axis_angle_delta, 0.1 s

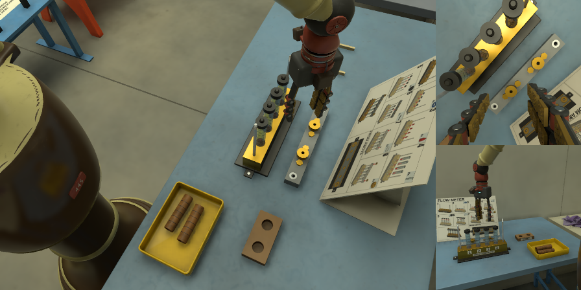R 663 310 1009, 0 0 -100, 82 57 0, 57. Camera 648 -201 1668, -20 48 -86, 96 28 -7

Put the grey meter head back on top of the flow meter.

position: 1.8 1.3 -1.0; rotation: 0.01 -0.01 1.00 26.0
